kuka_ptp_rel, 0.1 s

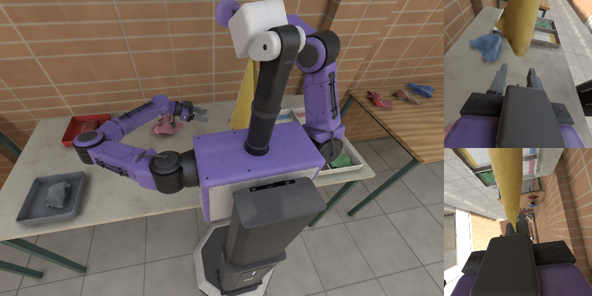R joints 161 -9 28 72 12 -143 -9, 476 -177 1300, -2 -74 -67, 100 -3 0, 6. L joints 83 61 87 107 -18 -53 -63, 479 74 1010, -3 -91 -41, -100 3 0, 44. Torso joints 754. Base. Camera -283 189 1667, 63 -17 -76, -23 -97 3

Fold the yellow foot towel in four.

R: GRIP(4.4)
